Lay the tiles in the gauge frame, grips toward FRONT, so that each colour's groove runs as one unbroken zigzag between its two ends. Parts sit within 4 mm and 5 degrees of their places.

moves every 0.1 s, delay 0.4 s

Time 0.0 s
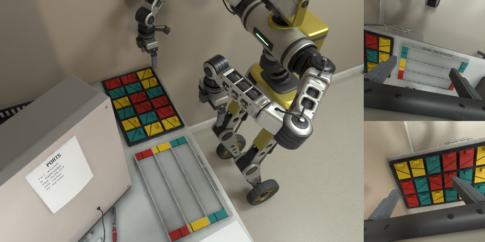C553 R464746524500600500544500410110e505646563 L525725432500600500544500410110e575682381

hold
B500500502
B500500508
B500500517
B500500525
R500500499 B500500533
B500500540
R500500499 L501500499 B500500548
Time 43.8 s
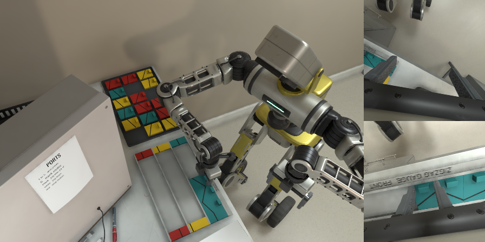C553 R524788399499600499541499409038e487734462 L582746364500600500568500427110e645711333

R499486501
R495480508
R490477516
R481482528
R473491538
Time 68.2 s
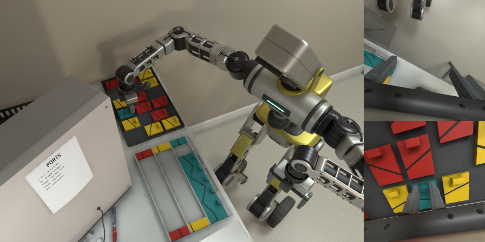C553 R444787486500600499540499409021e498724534 L582746364500600500568500427110e645711333

R538497470502500503500
R539499470501500502500
R538500470501500502500
R538500470501500503500e490504488
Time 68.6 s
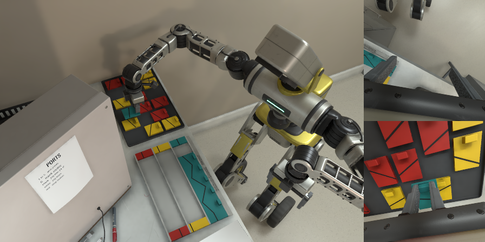C553 R452780479497600501540502409021e499722535 L582746364500600500568500427110e645711333

R539500470501500503500e488504483
R539500470501500503500
R538500470501500502500
R538500470501500502500
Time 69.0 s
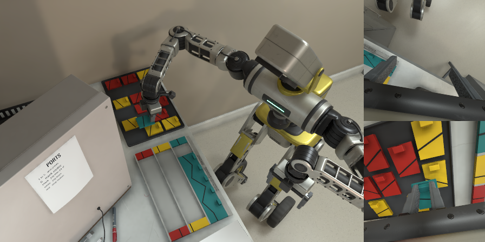C553 R469779466492600503540506409021e497724533 L582746364500600500568500427110e645711333

R538500471502500503500
R538500472502500503500e484511456
R533501474501500502500
R526502479500500501500
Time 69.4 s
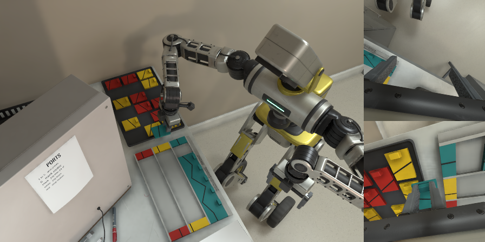C553 R486779453487599505540509409021e491727524 L582746364500600500568500427110e645711333

R518503486500500501500
R511503491e497500483
R506502496e498497492
hold
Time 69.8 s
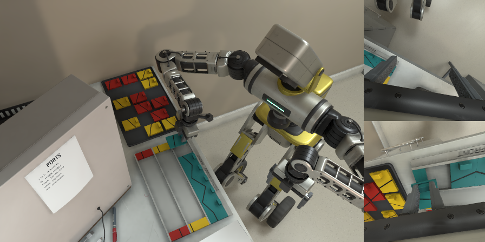C553 R502779441483598507539513409021e485732506 L582746364500600500568500427110e645710333

R500500500
hold
hold
hold
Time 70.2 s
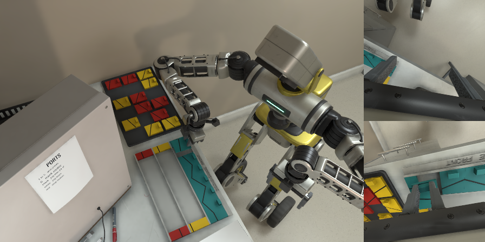C553 R506780438482598507539514409021e483733498 L582746364500600500568500427110e645711333

R501507499
R502513497500500501500
R502512497
R502509498
R505505498
R508503497499500498500
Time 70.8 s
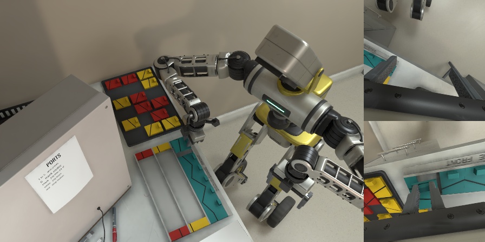C553 R506782437482598507539513409021e483734498 L582746364500600500568500427110e645711333

R505502497497500494500
R503503499495500489500
R501504499495499488500
R501505500495499489500
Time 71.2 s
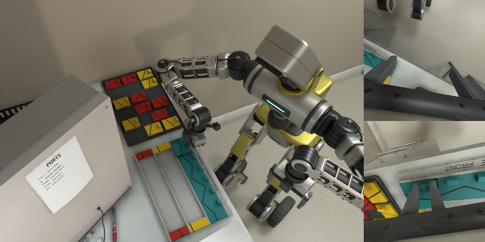C553 R507786436481598507539514409021e483736496 L582746364500600500568500427110e645711333

R500504500497499493500
R500503501
R500501501
hold
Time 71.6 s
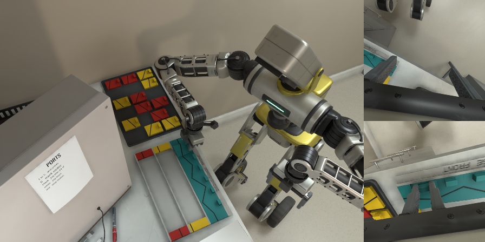C553 R508787436493600502539505408021e484736502 L582746364500600500568500427110e644711333

R500501501
hold
R500501501500500500517
hold
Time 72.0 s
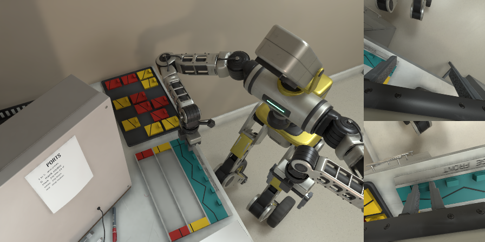C553 R507788436499600499540500408021e485736505 L582746364500600500568500427110e645711333

hold
hold
hold
hold
R500494500
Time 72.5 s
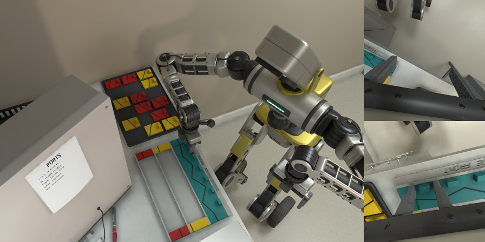C553 R507788437499600499540499408038e485736506 L582746364500600500568500427110e645711333

R499488500
R495482504
R489479509
R479482518
R470488525
R466495529
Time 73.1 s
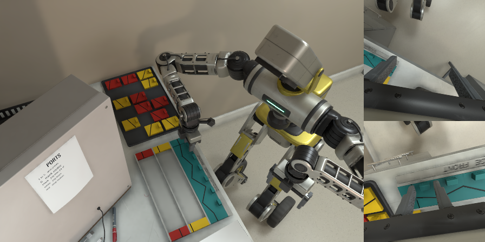C553 R507786437499600499540500408038e485735506 L582746364500600500568500427110e645711333

R466499530
R465500531
R466501530
R471504526501500499500
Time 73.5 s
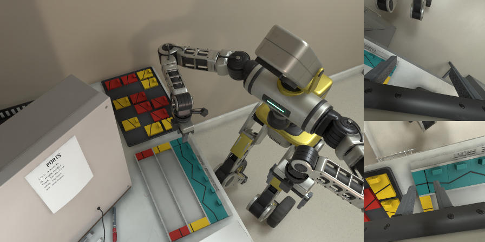C553 R499778444499600499540499408038e487730516 L582746364500600500568500427110e645711333

R477506520
R484506514
R491505509500500501500
R496503504
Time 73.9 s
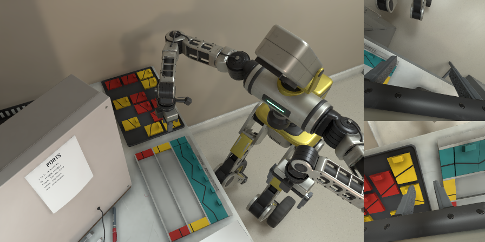C553 R483778457499600499540499408038e495725529 L582746364500600500568500427110e645711333

hold
hold
hold
hold
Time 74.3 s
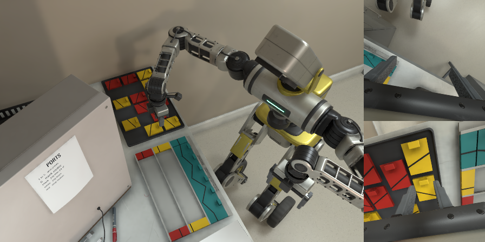C553 R476780464500600499540499409038e497724534 L582746364500600500568500427110e645711333

hold
R500500499
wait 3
R501506500
R501512500
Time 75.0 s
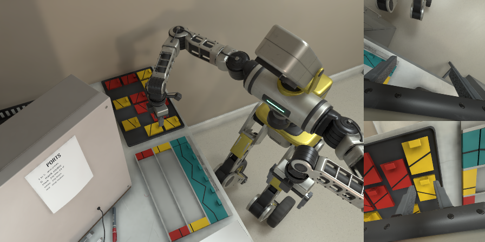C553 R476781464500600499540500409038e497724534 L582746364500600500568500427110e645711333

R501514500
R500513500
R500510500
R500507500
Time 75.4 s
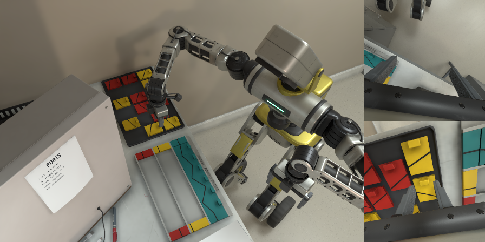C553 R476782464499600499540500409038e497724533 L582746364500600500568500427110e645711333

R500504500
hold
hold
R500499500500500500462
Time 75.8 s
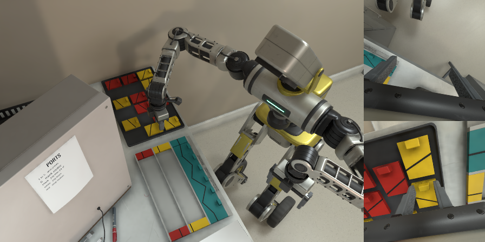C553 R476787464500600499540500409038e497725533 L582746364500600500568500427110e645711333

hold
R500500500
hold
hold
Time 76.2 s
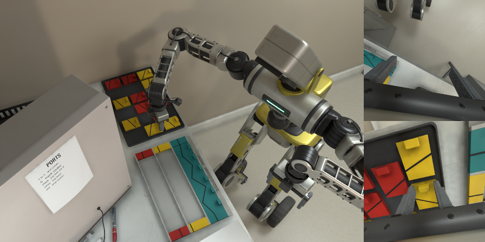C553 R476788464500600499540500409035e497725533 L582746364500600500568500427110e645711333

hold
R500494500
R500487498
R504483490
R509482479500500501500
R513486467e484505477
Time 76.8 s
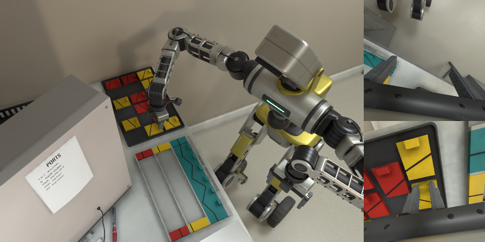C553 R476788464500600499540500409021e497725533 L582746364500600500568500427110e645711333

R516492458499500501500
R518497454499500502500
R520499454499500502500
R520499454499500501500
